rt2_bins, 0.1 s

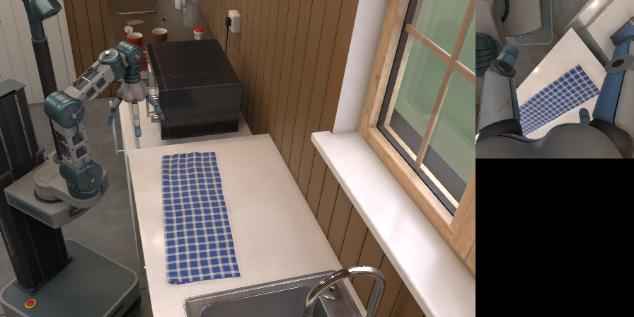R 278 244 238, 0 0 -100, 72 69 0, 160, tips 0 -94 158, 125 0 138, 0 94 158, -124 0 138. Camera 1322 -915 1250, -37 70 -61, 87 50 5

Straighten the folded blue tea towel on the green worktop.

1 128 128 128 128 128 128 0 128 128 128 128 128 128 128 128 128 128 128 128
